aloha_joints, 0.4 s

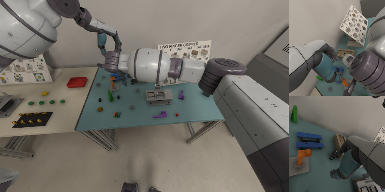R joints 105 4 -91 94 40 -96 99, 705 226 92, 5 -1 -100, 98 -19 5, 39, tips 21 17 154, 22 99 155, 8 54 93. L joints 93 65 -49 117 77 -79 22, 676 281 298, 0 0 -100, -90 43 0, 50, tips 22 -23 153, 30 -93 154, 6 -93 154. Torso joints 457. Base. Head 11 51. Camera 203 14 559, 62 12 -77, 18 -98 0
[1.631, 1.131, -0.847, 2.038, 1.349, -1.374, 0.377, 0.42, 0.022, -0.023, 0.153, 0.030, -0.093, 0.154, 0.006, -0.093, 0.154, 1.836, 0.074, -1.589, 1.636, 0.700, -1.676, 1.722, 0.33, 0.021, 0.017, 0.154, 0.022, 0.099, 0.155, 0.008, 0.054, 0.093, 0.457, 0.000, 0.000, 0.000, 0.185, 0.885]

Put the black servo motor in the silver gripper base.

[1.630, 1.131, -0.847, 2.039, 1.349, -1.373, 0.377, 0.42, 0.022, -0.023, 0.153, 0.030, -0.093, 0.154, 0.006, -0.094, 0.154, 1.845, 0.067, -1.591, 1.495, 0.700, -1.579, 1.648, 0.33, 0.021, 0.017, 0.153, 0.021, 0.100, 0.155, 0.008, 0.054, 0.093, 0.457, 0.000, 0.000, 0.000, 0.185, 0.885]
